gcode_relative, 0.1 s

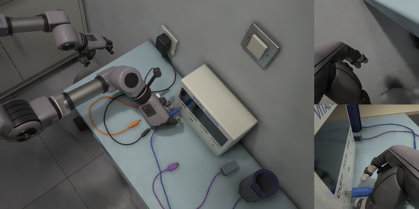R 633 -412 874, 62 -13 -77, -31 -95 -10, 18, tips 14 23 124, 22 69 125, 5 43 74, -11 40 66, -27 37 59. L 595 -12 734, 0 0 -100, -100 0 0, 96, tips 15 12 123, 26 -105 124, 5 -106 125, -16 -106 122, -40 -102 103. Camera 270 -651 1855, 31 27 -91, 79 -61 9

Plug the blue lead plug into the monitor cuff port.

T1 G91 G1 X-1.5 Y0.3 Z-0.3 A-0.5 B-1.1 C-1.3 S18.1
